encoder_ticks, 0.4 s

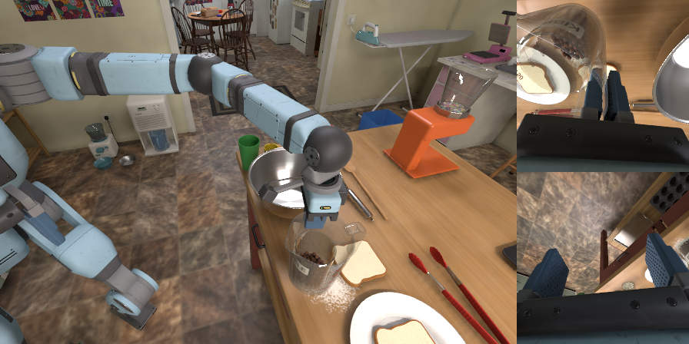R joints 91 11 -72 97 -87 108 -94, 511 32 358, 0 0 -100, 0 100 0, 94. L joints 85 42 -86 68 88 -86 56, 748 387 183, 3 -6 -100, -50 86 -7, 7. Torso joints 338. Camera 804 63 592, -37 65 -66, 87 49 -1
3083,2173,1230,3148,1060,3277,982,94,3011,2528,1071,2823,3052,1071,2680,7,338

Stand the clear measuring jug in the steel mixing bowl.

3083,2172,1230,3148,1060,3277,983,94,3075,2543,1077,2838,3081,1011,2685,0,337
